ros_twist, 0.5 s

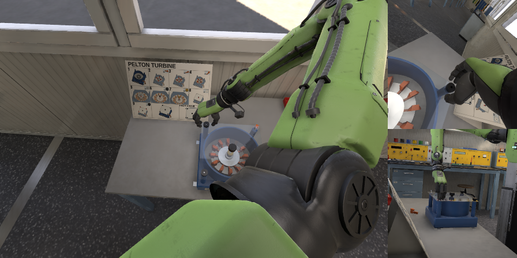R 390 -328 178, 0 -6 -100, 65 76 -5, 39, tips 15 20 124, 24 74 125, 6 74 125, -10 40 66. Base. Head -37 57. Camera 105 -43 757, 43 -33 -84, -61 -80 0

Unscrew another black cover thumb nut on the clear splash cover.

twist: {linear: {x: 0.001, y: -0.001, z: -0.003}, angular: {x: 0.09, y: 0.03, z: -0.69}}
gripper: {position: 0.039}
thumb: {thumb_x: 0.000, thumb_y: 0.000, thumb_z: 0.000}
index: {index_x: 0.000, index_y: 0.000, index_z: 0.000}
middle: {middle_x: 0.000, middle_y: 0.000, middle_z: 0.000}
ring: {ring_x: 0.000, ring_y: 0.000, ring_z: 0.000}
cmd_vel: {linear: {x: 0.000, y: 0.000}, angular: {z: 0.000}}
head: {pan: 0.00, tilt: 0.00}
